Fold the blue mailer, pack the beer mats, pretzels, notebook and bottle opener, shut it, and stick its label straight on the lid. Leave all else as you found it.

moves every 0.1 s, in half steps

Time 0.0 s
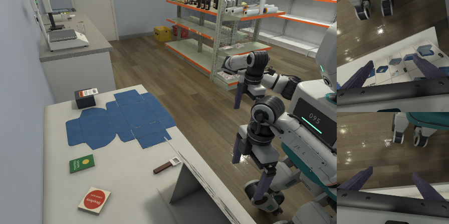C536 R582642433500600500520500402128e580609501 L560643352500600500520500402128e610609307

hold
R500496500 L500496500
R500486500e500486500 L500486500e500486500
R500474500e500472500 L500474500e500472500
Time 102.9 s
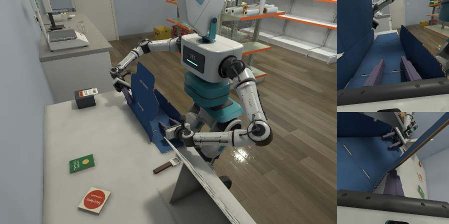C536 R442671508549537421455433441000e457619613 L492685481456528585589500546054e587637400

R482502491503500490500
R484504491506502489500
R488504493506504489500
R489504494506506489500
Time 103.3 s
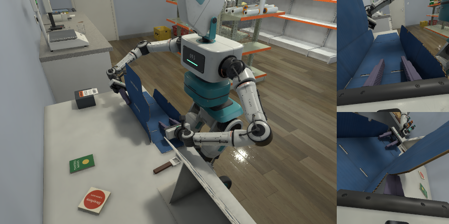C536 R439671507551536422450438439000e455620609 L492685481456528585589500546054e587638400

R489504494507506488500
R489504494507504488500
R489504494504504488500
R488504496504504488500
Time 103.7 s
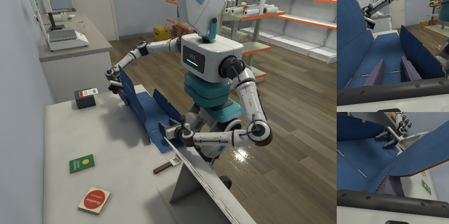C536 R437671506551535421442446439000e454621607 L492685481456528585589500546054e587638400

R488504496506504489500
R488504496504506488500
R489504499504506488500
R489506499504504488500
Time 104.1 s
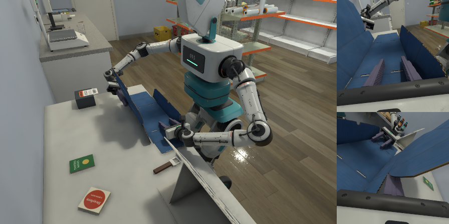C536 R435672505551533420435453440000e453622605 L492685481456528585589500546054e587638400

R488506498504504488500
R488508501504506488500
R489508503504506488500
R490508501504504488500
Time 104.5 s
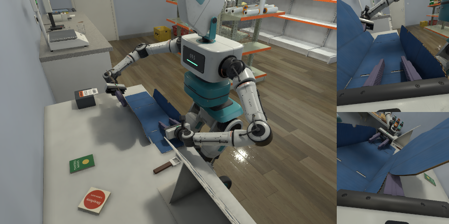C536 R432673506551530419429461441000e453623603 L492685481456528585589500546054e587638400

R488508501504504488500
R488508501504506488500
R489508503504506488500
R489506503503504490500
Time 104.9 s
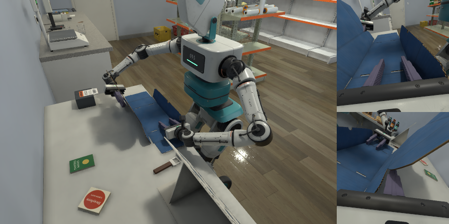C536 R430674506550528418424469443000e452625601 L492685481456528585589500546054e587638400

R491506500502504492500
R494506499503502495500
R498504499502500496500
hold
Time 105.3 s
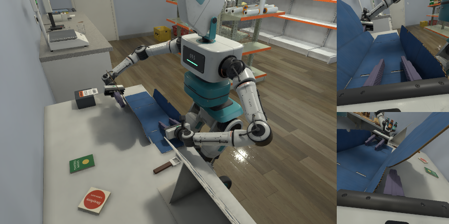C536 R429675506550527418422473443000e452625600 L492685481456528585589500546054e587638400

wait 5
R496504498
hold
hold
hold
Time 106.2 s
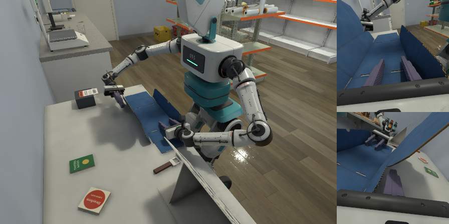C536 R429675506550527418422473443000e452626599 L492685481456528585589500546054e587638400

R496502503503504499500e500490509
R492502507504508497500e500488516
R490502510506510494500
R489504512508514493500
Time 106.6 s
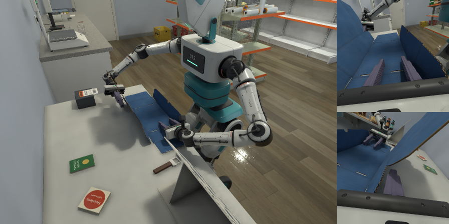C536 R428675508547528416419477447000e453624602 L492685481456528585589500546054e587638400

R486504517508516493500
R484504521508516493500
R482504520510516494500
R482504520510516494500
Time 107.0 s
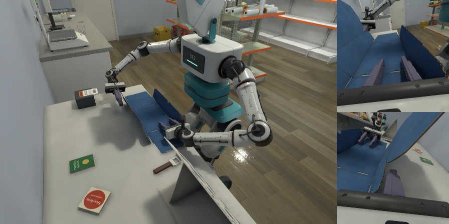C536 R425676512537532413412484456000e455621609 L492685481456528585589500546054e587638400

R481504522509516491500
R478506524509516491500
R474508527508518493500
R474510527508518493500
